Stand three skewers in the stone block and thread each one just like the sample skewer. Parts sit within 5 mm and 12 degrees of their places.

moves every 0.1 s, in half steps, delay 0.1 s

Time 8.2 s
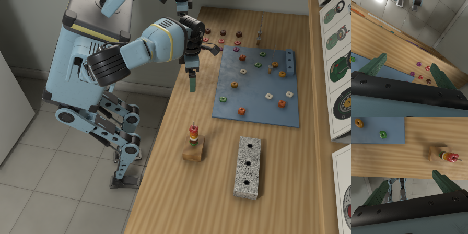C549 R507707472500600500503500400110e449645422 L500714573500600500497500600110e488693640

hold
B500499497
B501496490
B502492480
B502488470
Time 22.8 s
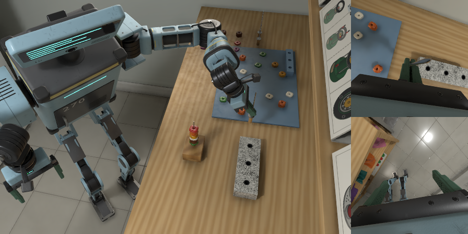C549 R396707363500600500422500438110e321645380 L563733444556582488479500402003e529699525

L459500397500516500500e502496416
L459500397500516500500
L460502395499518498500
L465506396499518498500
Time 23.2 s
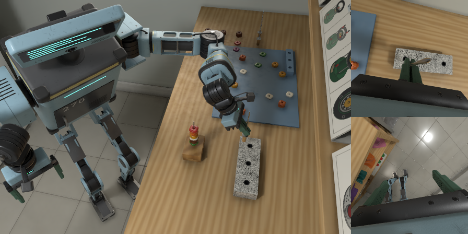C549 R396707363500600500422500438110e321645380 L554733422554582481467500406003e528699506

L472510400498516501500
L479510410498514501500
L484510420500512500500
L492510441499508498500
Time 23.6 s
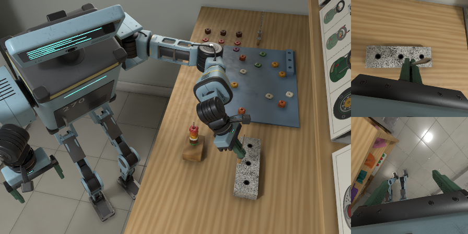C549 R396707363500600500422500438110e321645380 L548735401551582475456500410003e524700489

L497508459
L500504482
L500500496
hold
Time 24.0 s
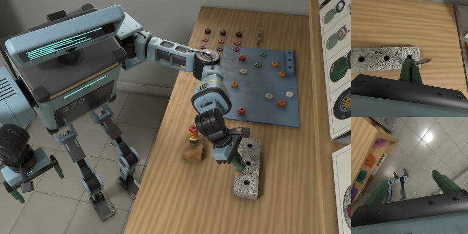C549 R396707363500600500422500438110e321645380 L547737393551582473454500411003e522701485

hold
hold
L512506489
L524512477501502502500
L528514475
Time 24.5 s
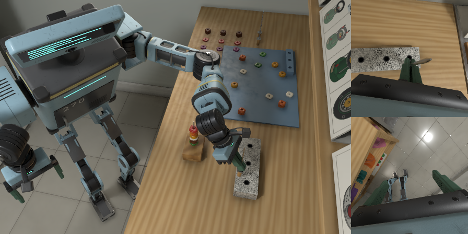C549 R396707363500600500422500438110e321645380 L549738392551582474454500411003e521701482

L525512483
L515512490499500498500
L507512496
L501514497
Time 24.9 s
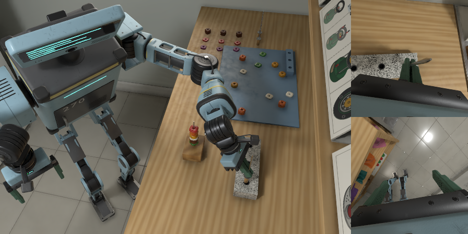C549 R396707363500600500422500438110e321645380 L553740388551582473454500411003e519702480

L499518498
L499524498
L498534496
L498528496
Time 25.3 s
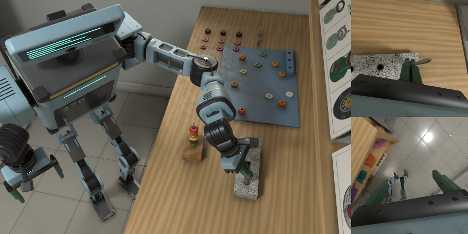C549 R396707363500600500422500438110e321645380 L554745388551582473454500411003e519705480

L498518496
L498510496
hold
hold
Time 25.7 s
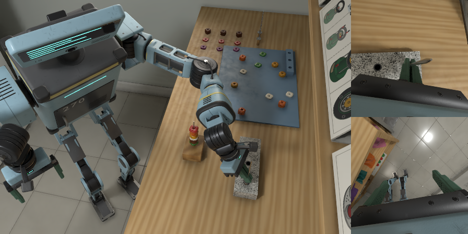C549 R396707363500600500422500438110e321645380 L554748388551582474454501411003e519706480

L500500500500500500500
hold
hold
hold
L500500500
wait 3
L500500500500500500523
hold
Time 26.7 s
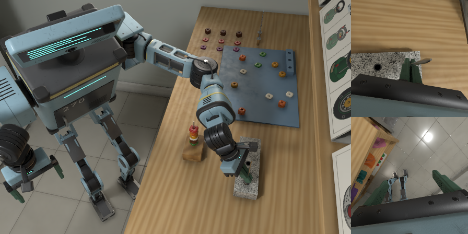C549 R396707363500600500422500438110e321645380 L554748388551582474454501411004e519706480

hold
hold
hold
L492496506
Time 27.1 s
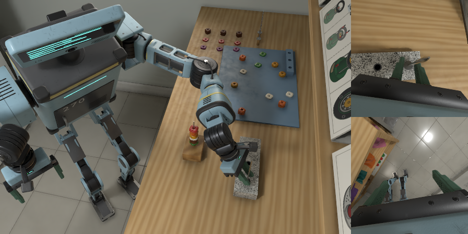C549 R396707363500600500422500438110e321645380 L554748388551582474454501411026e519706480

L481492516498500501500
L476486537498498501500
L478482563500494500500
L484480584500488500500
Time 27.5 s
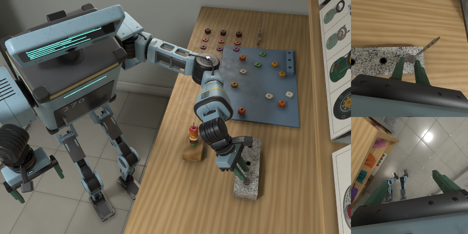C549 R396707363500600500422500438110e321645380 L549745396552582474456500410026e523705488

L493482602501482502500
L502488609501480502500
L505492612501478502500
L510492612501478502500
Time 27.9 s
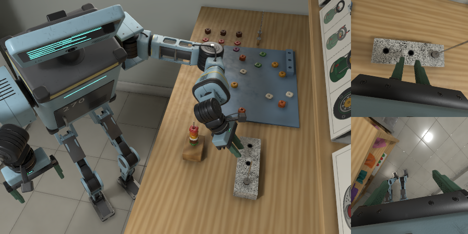C549 R396707363500600500422500438110e321645380 L549742416554582480466499406026e527705501

L514490616503478501500
L517492617503478501500e502488589
L518494614500476500500e498482589
L518496610500476500500
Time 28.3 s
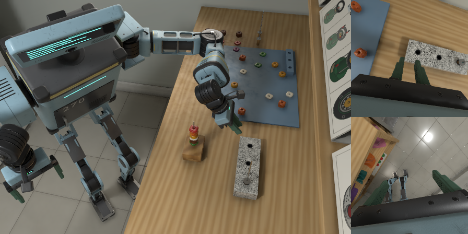C549 R396707363500600500422500438110e321645380 L552740441557582490482500402026e529704521

L518500610501478502500
L521502608501478502500
L526502608502478499500
L527498610502478499500
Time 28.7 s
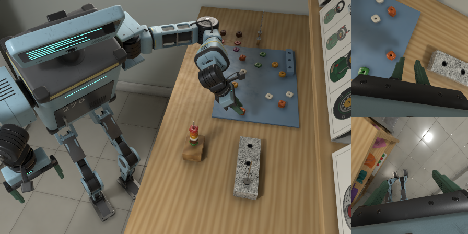C549 R396707363500600500422500438110e321645380 L557740468558582501501500400026e525701545

L528496612501478502500
L526494608501478502500
L527496605500478500500
L527498605500478500500
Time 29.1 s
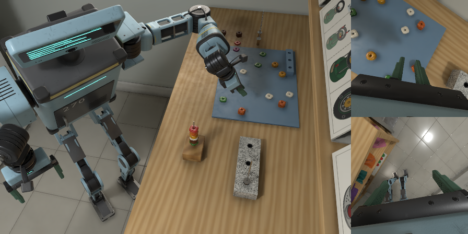C549 R396707363500600500422500438110e321645380 L563739492556582510518500402026e517697562

L528498612500478500500
L527500610500478500500
L526500608500478500500
L525500606502478499500e456490547
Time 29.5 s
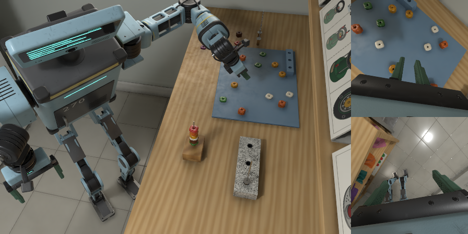C549 R396707363500600500422500438110e321645380 L569739516554582519534499406026e507693575

L524502609502478499500e456494542
L526502608500480500500
L526504608500478500500
L528504607500478500500
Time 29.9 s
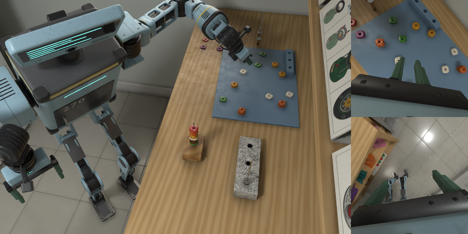C549 R396707363500600500422500438110e321645380 L574740537551582527547500412026e500692582

L529504606500478500500
L530502608500478500500e480502514
L531498605500478500500
L530500604502480499500
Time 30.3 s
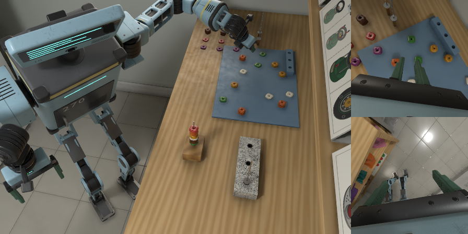C549 R396707363500600500422500438110e321645380 L582740563544582536563500423026e493690587

L530506604502480499500
L529510593500482500500
L529512579500486500500
L525514559e508508494
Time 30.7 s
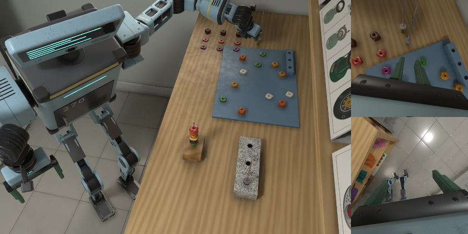C549 R396707363500600500422500438110e321645380 L589742584539582541573500432026e494690586

L521514537502498499500e506508495
L514508518e509508495
Le505502497
hold
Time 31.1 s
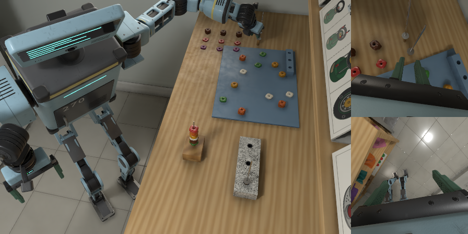C549 R396707363500600500422500438110e321644380 L592744590539582542574500432026e496691585

hold
L500498500
hold
L501502502
L508508507
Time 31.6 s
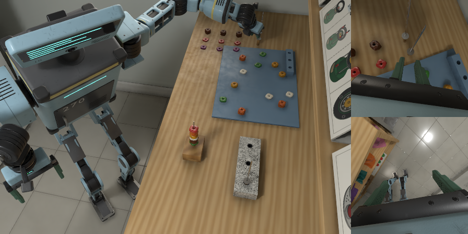C549 R396707363500600500422500438110e321645380 L592744589539582542574500432026e496691585

L514514513
L518520518
L518522522
L521522523
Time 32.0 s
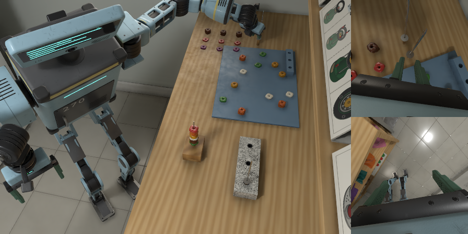C549 R396707363500600500422500438110e321645380 L595748593539582542574500432026e499692583

L522518520
L520512517
L515508512
L509504509
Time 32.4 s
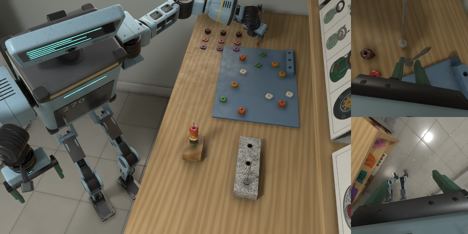C549 R396707363500600500422500438110e321645380 L599751597539582542574500432026e502693580

L507502505
L504502503
hold
hold
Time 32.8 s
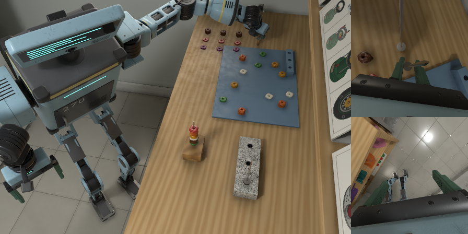C549 R396707363500600500422500438110e321645380 L601752598539582542574500432026e503694579

L498500501500500500474
hold
L500500500
hold
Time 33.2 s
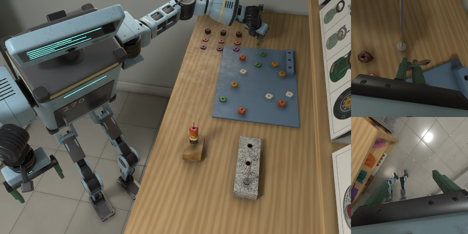C549 R396707363500600500422500438110e321645380 L600752598539582542574500432003e503694579

L501496497
L499482494
L495468485500502500500
L487460462500508500500
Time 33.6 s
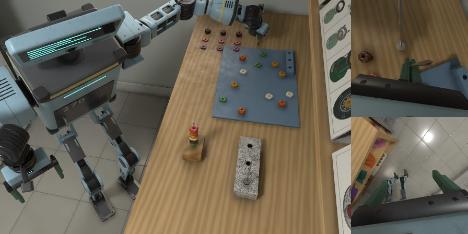C549 R396707363500600500422500438110e321645380 L600750597539582542574500432003e503693579

L478460435500514500500e475496522
L470468414500518500500
L468476402500520500500
L469480395500522500500
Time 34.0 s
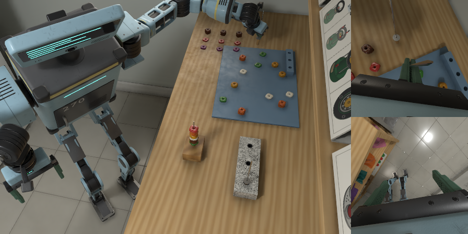C549 R396707363500600500422500438110e321645380 L595741582544582538565500424003e497691584

L472484391498522501500
L474490396498522501500e502506499
L476496400498522501500
L473496397498522501500
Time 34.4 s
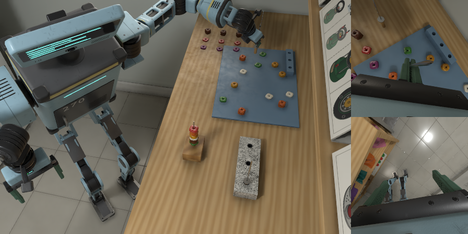C549 R396707363500600500422500438110e321645380 L588738559550582530552500414003e497691584

L467496396501522502500
L465492392500522500500
L467492391500522500500
L467490391500522500500
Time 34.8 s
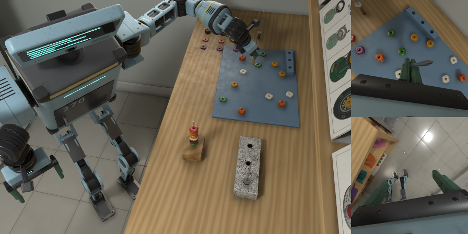C549 R396707363500600500422500438110e321645380 L581737535554582521537500407003e501691581

L468490393499522503500
L471494389499522503500
L473498390500522500500
L472498391500522500500
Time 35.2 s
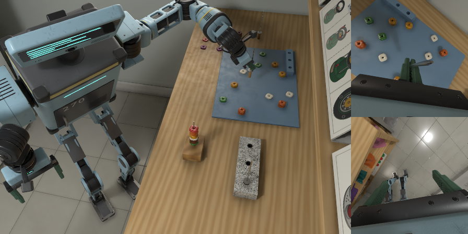C549 R396707363500600500422500438110e321645380 L574735511556582512520500402003e509694572

L469494395500522500500
L467494396500522500500
L467494396500522500500
L470498396500522500500
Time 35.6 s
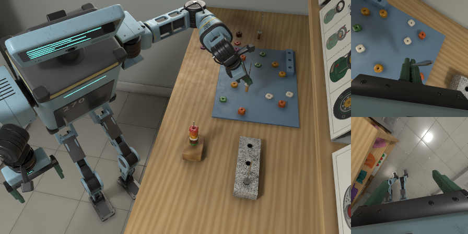C549 R396707363500600500422500438110e321645380 L567734488557582502504500400003e518697560

L474500396498522501500e534506435
L475502394498522501500e532506426
L473500390499522498500e530510418
L470504387500522500500e526512410
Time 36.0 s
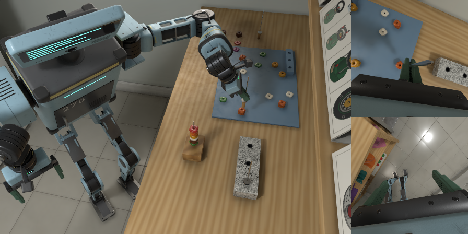C549 R396707363500600500422500438110e321645380 L561734465557582493487500401003e525699543

L472502387500522500500e521510413
L474502392499522498500e515506414
L476506395499522498500
L481506397498522501500
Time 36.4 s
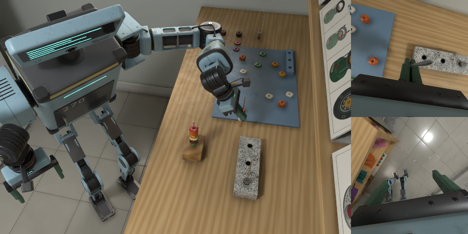C549 R396707363500600500422500438110e321645380 L554735440555582484471501404003e529701524

L484506398498522501500
L487506408500520500500
L491508424500516500500
L497508445499510498500
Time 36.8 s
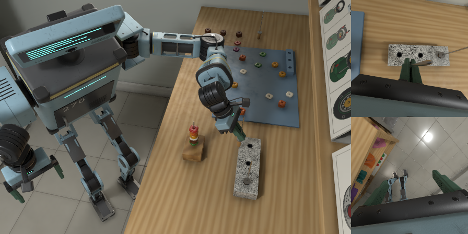C549 R396707363500600500422500438110e321645380 L551736419551582475456500410003e528703508

L502508468
L502504486498502501500
L500500496
L500498500500500500500
